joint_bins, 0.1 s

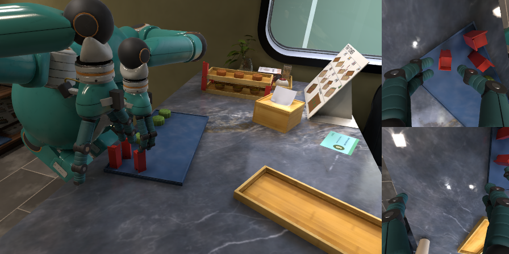R joints 117 121 -67 120 -67 97 120, 382 -419 187, 0 0 -100, 0 100 0, 126, tips 0 -75 146, 12 74 147, -12 74 147. L joints 133 3 -70 78 -87 95 -106, 341 -228 101, 0 0 -100, -86 50 0, 40, tips 0 29 146, 12 -28 147, -12 -28 147. Torso joints 277. Base. Camera 668 -775 472, -28 84 -46, 94 33 4

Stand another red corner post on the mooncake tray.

128 128 128 128 128 128 128 255 128 128 128 128 128 128 128 128 128 126 127 126 128 126 126 126 80 128 128 128 128 128 128 128 128 128 128 128 128 128
